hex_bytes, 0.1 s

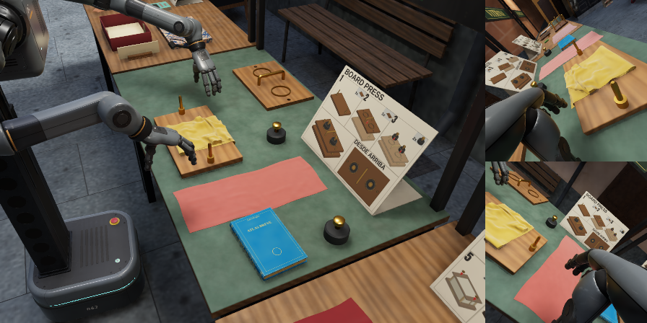R -208 716 847, 0 100 -1, 91 0 42, 96, tips 16 -12 122, 29 106 123, 6 107 125, -18 107 121. L -158 799 1399, 0 100 0, -56 0 83, 96, tips 17 13 122, 29 -106 123, 6 -107 125, -18 -107 121. Base. Camera 899, 0 65 76, 100 1 0

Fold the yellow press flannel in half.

8008008008008008000008008008008008008008008008008008008007F58098067FD7FF81500F800800800800800800800800800800800800800800800
